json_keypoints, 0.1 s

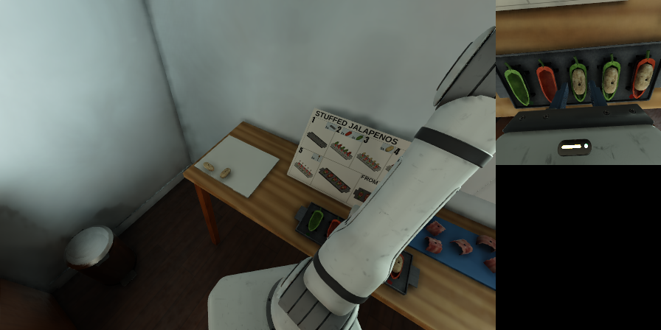R 241 -268 873, 0 0 -100, -68 -73 0, 39. Base. Head -9 48. Camera 1 137 1568, 65 -11 -75, -16 -99 0
{"arm": {"points": [241.5, -267.6, 992.6, 261.5, -246.0, 872.6, 221.0, -289.2, 872.7]}, "base": [0.0, 0.0, 0.000], "head": [-0.160, 0.846]}

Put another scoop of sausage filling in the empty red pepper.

{"arm": {"points": [260.3, -245.8, 1023.5, 278.9, -223.0, 903.5, 241.4, -268.8, 903.6]}, "base": [-0.1, 0.0, 0.000]}
